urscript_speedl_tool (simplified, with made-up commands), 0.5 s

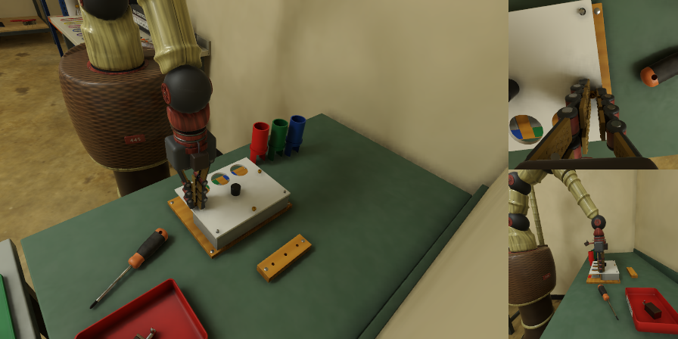R -99 498 464, -1 100 0, -82 -1 -57, 7. Base. Camera 581, 6 64 76, 100 -9 0

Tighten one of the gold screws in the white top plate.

speedl(in_tool([-0.004, -0.003, 0.002, 0.00, 0.00, 0.00]), a=5)
rq_move(225)
set_base([0.000, 0.000, 0.000])
